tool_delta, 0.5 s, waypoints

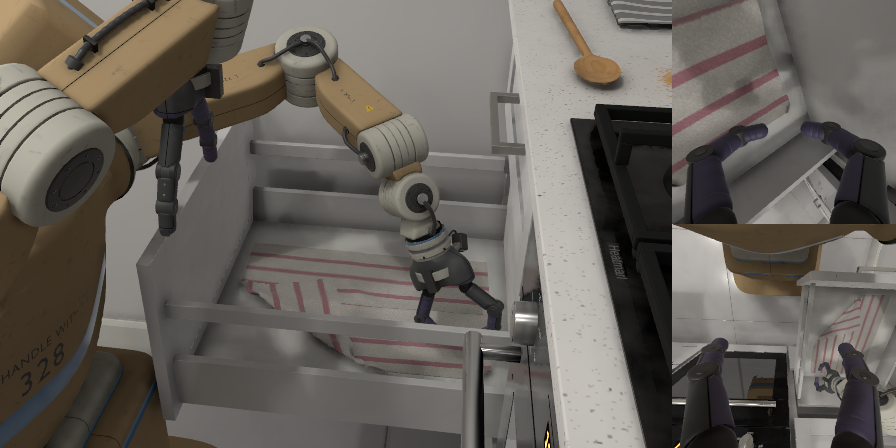R -154 411 707, -3 100 1, 15 0 99, 126, tips 0 -74 146, 0 74 147. L 189 752 841, 39 88 -26, 78 -47 -41, 34, tips 0 26 131, 0 -25 131. Camera 1245, 0 55 84, 100 0 0

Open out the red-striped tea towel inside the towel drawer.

R500500500501499500500 L500504489499500497501t500499499i500499500
